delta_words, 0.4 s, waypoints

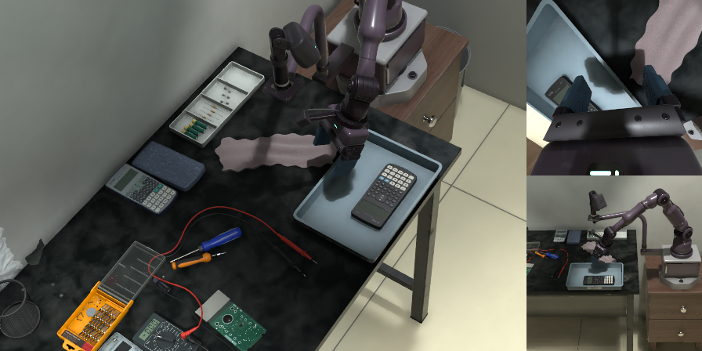R 0 1453 1136, -37 91 -17, -40 0 92, 82. Camera 1522, -8 80 60, 100 10 0

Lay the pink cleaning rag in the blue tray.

R left 90 down 14 away 68 cw 24 tipleft 1
